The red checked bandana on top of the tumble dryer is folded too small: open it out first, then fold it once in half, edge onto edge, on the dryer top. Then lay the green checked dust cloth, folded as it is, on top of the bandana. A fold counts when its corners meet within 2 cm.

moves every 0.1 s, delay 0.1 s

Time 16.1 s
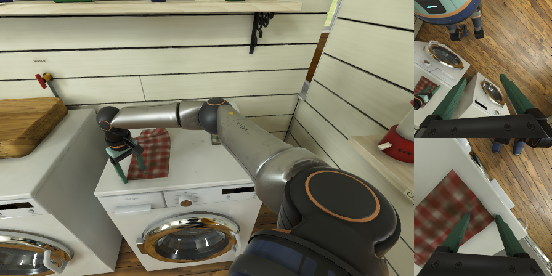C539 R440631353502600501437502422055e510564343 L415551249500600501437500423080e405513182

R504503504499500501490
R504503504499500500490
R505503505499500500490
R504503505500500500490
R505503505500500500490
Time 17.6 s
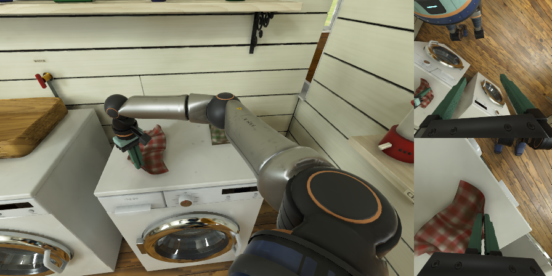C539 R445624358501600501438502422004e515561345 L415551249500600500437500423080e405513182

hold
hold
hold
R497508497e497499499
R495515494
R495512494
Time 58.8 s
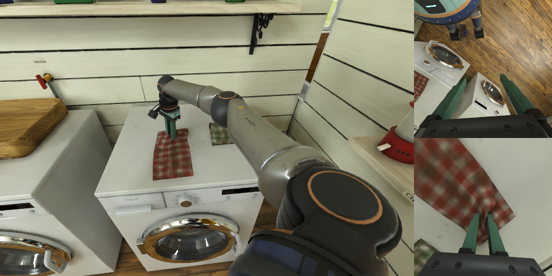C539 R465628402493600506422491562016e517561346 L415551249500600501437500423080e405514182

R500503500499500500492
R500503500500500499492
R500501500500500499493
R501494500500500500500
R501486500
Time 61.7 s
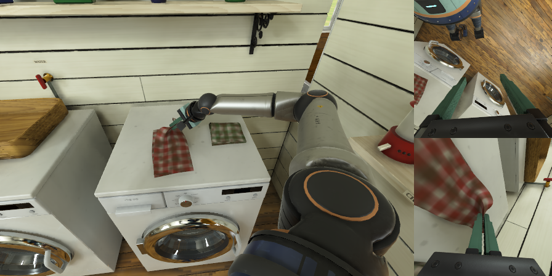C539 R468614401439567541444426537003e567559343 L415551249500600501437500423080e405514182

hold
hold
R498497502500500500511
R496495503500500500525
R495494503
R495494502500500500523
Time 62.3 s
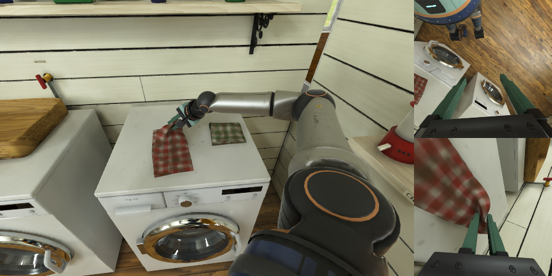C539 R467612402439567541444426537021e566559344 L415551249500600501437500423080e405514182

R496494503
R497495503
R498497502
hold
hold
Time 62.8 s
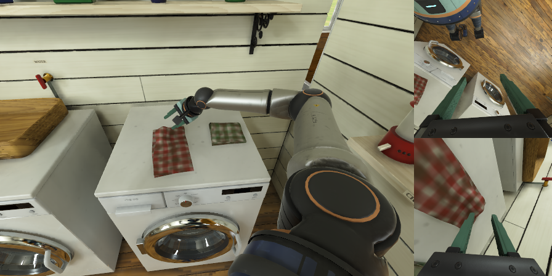C539 R465610403439567541444426537040e565558345 L415551249500600501437500423080e405514182

hold
R496503502495500493538
R493506504490501486500
R491507505488501484500e460493511 Le500500501
R492507505489501483500
R492505505489501483500
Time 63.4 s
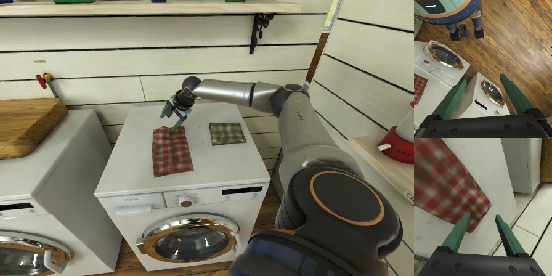C539 R462612405454583531432444547064e554557348 L415551249500600500437500423080e405514182

R492506504489501484500
R493506504490501486500
R494505504491501487500
R495504503493501489500
R497502502496501494500
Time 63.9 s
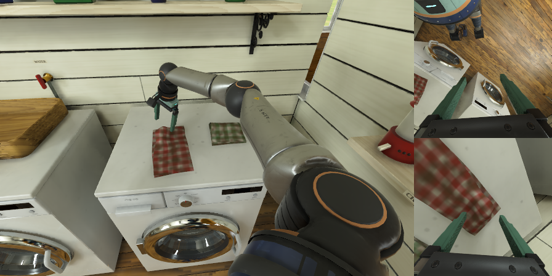C539 R458615406478597514421474556078e526555348 L415551249500600500437500423080e404514182

R500501501
hold
hold
hold
R501496493504490489482
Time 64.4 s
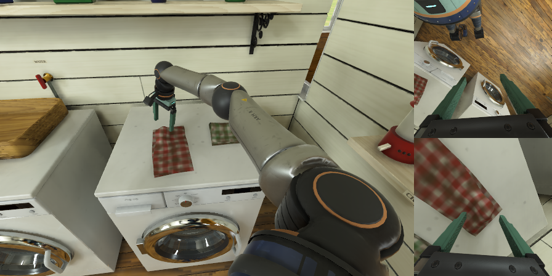C539 R458615406482598512421478557078e518555346 L415551249500600501437500423080e405514182

R501492486507479479500
R497490481508474475500
R497491481508475476500
R496492481508476476500
R493494481508475476500e479491490
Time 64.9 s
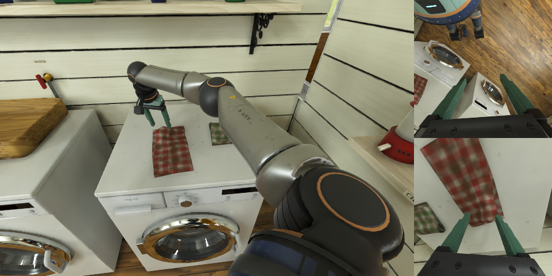C539 R457611399512596524402507520060e510551344 L415551249500600500437500423080e404514182

R488496483508475475500
R486499486508475475500
R483504492508475475500
R483507498508476476500
R484510503508476476500
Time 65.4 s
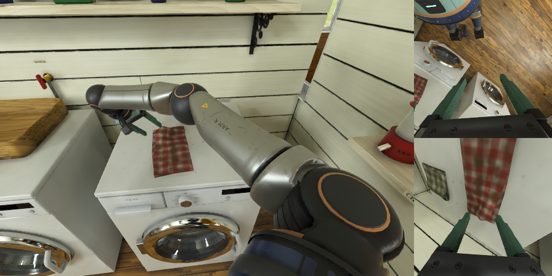C539 R450611392536579550416551480060e495551336 L415551249500600500437500423080e404514182

R486512508508474476500
R488512511508475476500
R490511512509475475500
R492511511508475476500
R494510511507476478500e508511507
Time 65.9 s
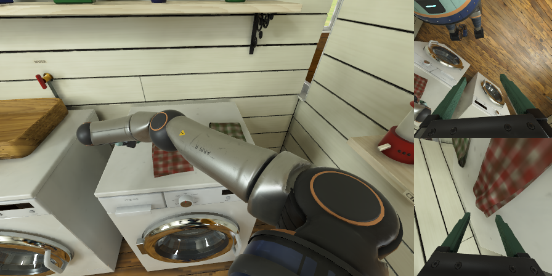C539 R443617396536551578464585461060e485561326 L415551249500600500437500423080e405514182

R495509511505484486500e504514504
R495508509503493494500
R497504505501498498500
R499501502
hold
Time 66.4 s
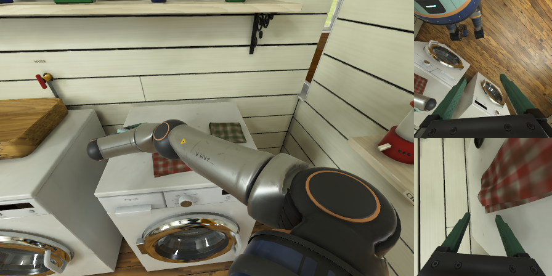C539 R441620401528540587488592462060e486567326 L415551249500600501437500423080e405514182

hold
R506501504
R512502508
R514502510e514499513
R512501510
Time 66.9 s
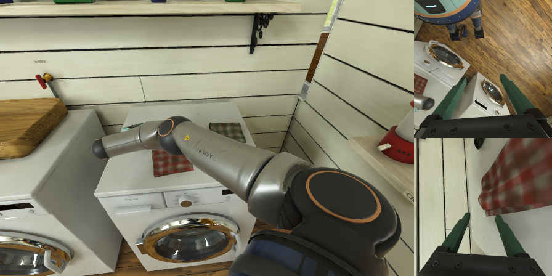C539 R444621403528540587488592462060e488566328 L415551249500600501437500423080e404514182

R512501510
R512501510
R512500511
R511499511
R510496509
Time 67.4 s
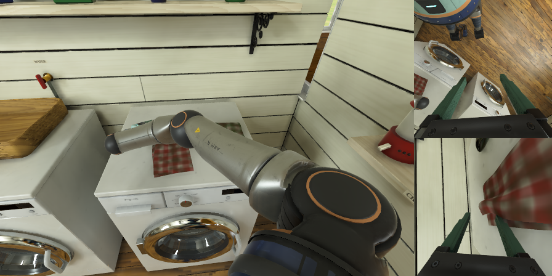C539 R451621409528540587488592462060e494566334 L415551249500600501437500423080e404514182

R509494506
R508491504
R507490503
R507490502
R506489501
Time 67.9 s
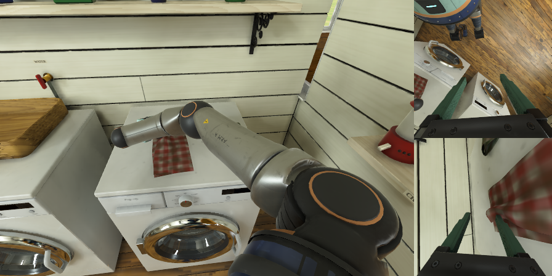C539 R455617412528540587488592462060e499562338 L415551249500600501437500423080e405514182

R506489501
R504489501
R503494501
hold
R500500500
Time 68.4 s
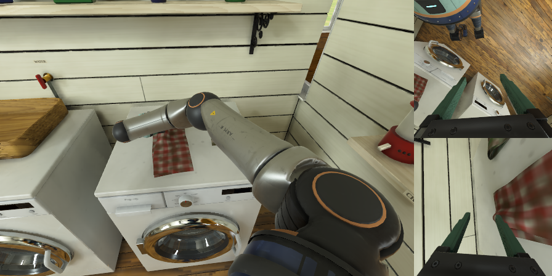C539 R458612412528540587488592462060e503558340 L415551249500600501437500423080e404514182

hold
R498500499
R490499494
R481498488
R476499484
R476502485
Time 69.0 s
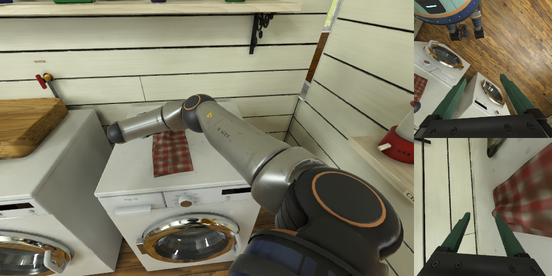C539 R453612409528540587488592462060e499559338 L415551249500600500437500423080e404514182

R478507487
R479511488
R483517491
R489521495
R494515498
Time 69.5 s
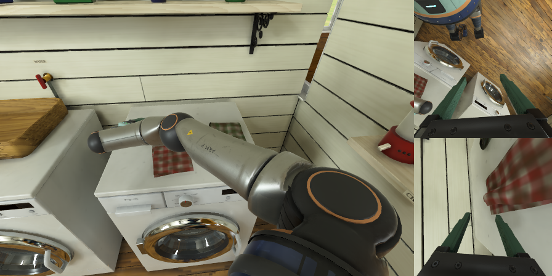C539 R442617403529540587488592462060e488566329 L415551249500600500437500423080e405514182

hold
hold
hold
R502496495494497500518e512480517
R505491489487495501500
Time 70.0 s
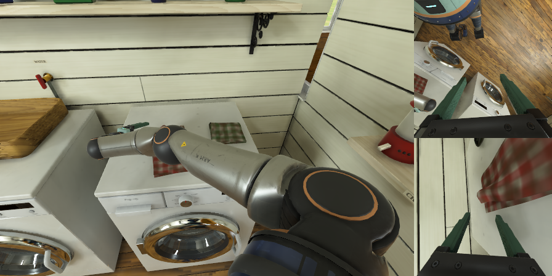C539 R440620402528540587488592462060e485570325 L415551249500600501437500423080e404514182

R507488487484494501500
R509489484481492501500
R514489480478490501500
R520489478475489501500
R523493478473489501500
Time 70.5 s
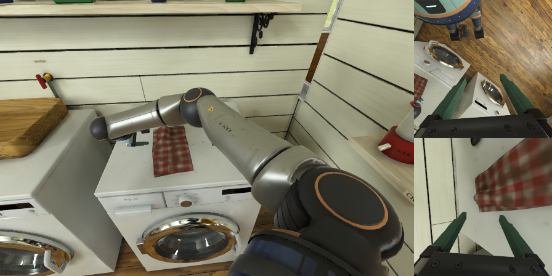C539 R445615394517565574494575435078e503553340 L415551249500600501437500423080e405514182

R524499481473489501500
R525505484474489501500
R526511488474489501500
R524516492474489501500
R521519497474489500500
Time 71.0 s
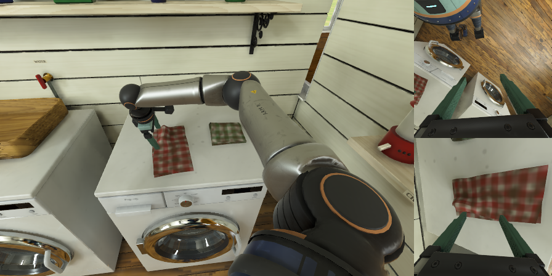C539 R458616385504593536510536407078e526550348 L415551249500600501437500423080e404514182

R517521500475489500500
R513522502482492501500
R509521504
R506519504
R502515502500500500500e498504500
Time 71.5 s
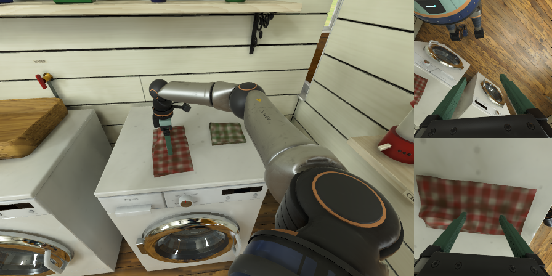C539 R467628385500600501525501403078e529558349 L415551249500600501437500423080e404514182

R501512501e496500500
R499507500e497500500
R500504499500497500500e500502500
R500503499500492500500
R500502499501487499500
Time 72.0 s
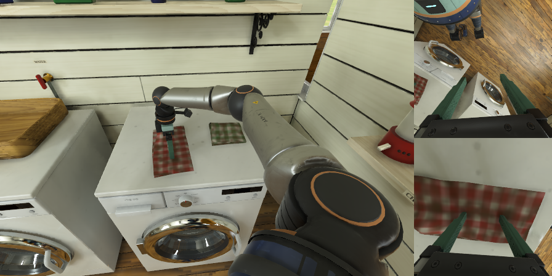C539 R467632385499600500527500404077e528558349 L415551249500600501437500423080e404514182

R501502498501482499500
R501503497501477500500
R502503497501474500500
R502503496501471500500
R502503496501469499500
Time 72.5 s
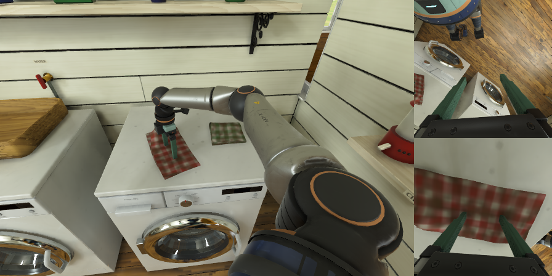C539 R467632384499600500558501419078e529558349 L415551249500600501437500423080e405514182

R502503497501468499500
R501503497501469500500e501498501
R501503497501469500500
R501503497501470500500
R501503497501471500500
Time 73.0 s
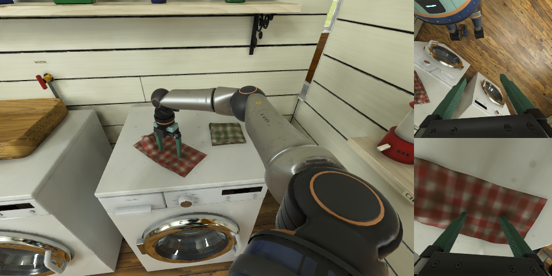C539 R467633382500600500593500463078e530559349 L415552249500600501437500423080e404514182

R501503497501473500500
R501503497500476500500
R501503498500480500500
R501503499501487501500
hold
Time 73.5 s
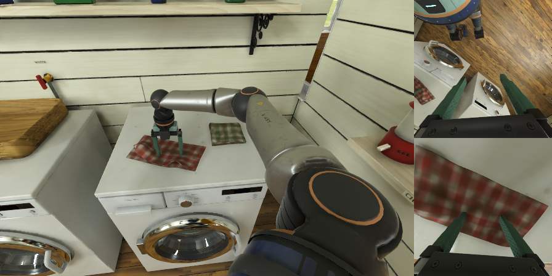C539 R467632380500600500600500508078e530559349 L415552249500600501437500423080e404514182

R501503501500498500500
R501503501
hold
hold
R501495501
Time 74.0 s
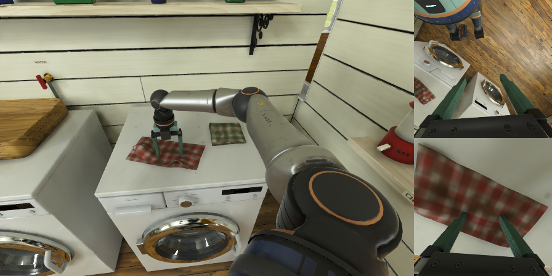C539 R467632380500600500599500513078e531559349 L415552249500600501437500423080e404514182

R501485500500501501490
R498476497503506505482e516487502
R496472493507512510500
R492473489510518515500
R487476485513523519500
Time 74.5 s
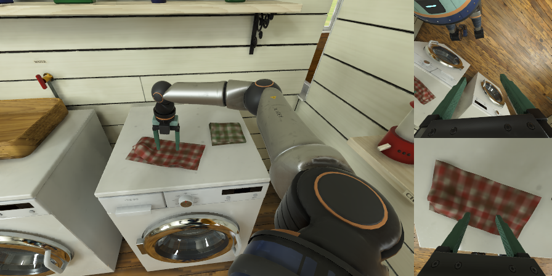C539 R466622378490599508600510501060e538555350 L415551249500600501437500423080e404514182

R482480482514526522500
R479484480513526522500
R477490479513526522500
R475495480514526521500
R474500483514527522500
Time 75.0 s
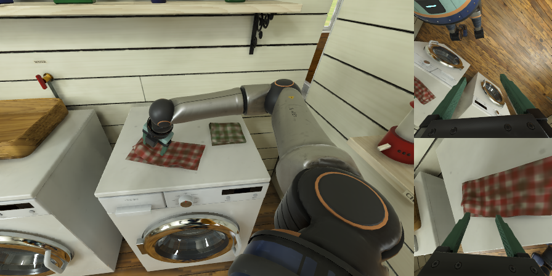C539 R455613368465583544579551466060e548554349 L415551249500600500437500423080e404514182

R473503486514527523500
R475508490514526523500e450521497
R477512494514526522500
R481514498513524520500
R485515500511520517500
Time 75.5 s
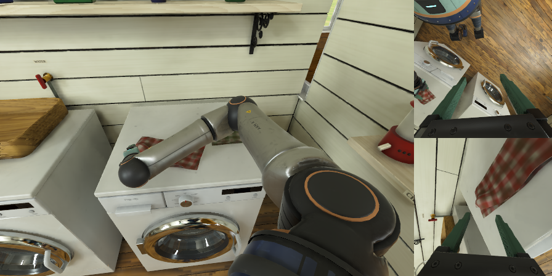C539 R442617361468552579530585457060e525564348 L415551249500600500437500423080e405514182

R491511501507513511500
R497504501503505505500
hold
hold
R516498490501504500500
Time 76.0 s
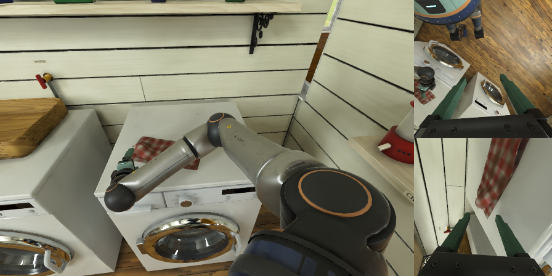C539 R439620362474540588511592462060e513573343 L415551249500600501437500423080e404514182

R532496482502509500500
R536497484502509500500
R533499491502508500500e506502501
R530502493502507500500e495482503
R532503494502507500500e480457502
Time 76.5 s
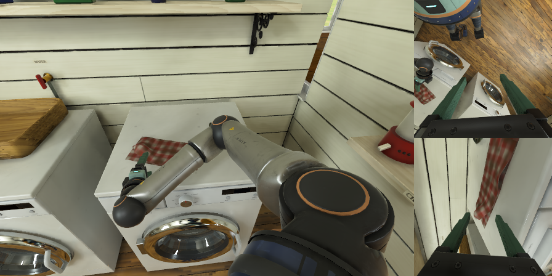C539 R455620355486537592506593463060e516576343 L415551249500600501437500423080e404514182

R535502498502509500500e475451498
R538501501502511500500e480459496
R537502502502511499500e483472494
R528502502502509499500e488483494 Le500499500
R513501501e493493496
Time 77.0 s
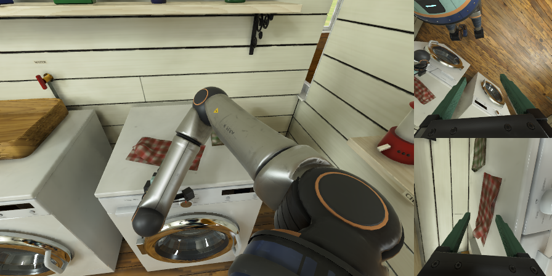C539 R473621355500532595500595468060e506556342 L415552249500600500437500423080e404514182

hold
R500501499499501500500
hold
hold
R500494510487500503506
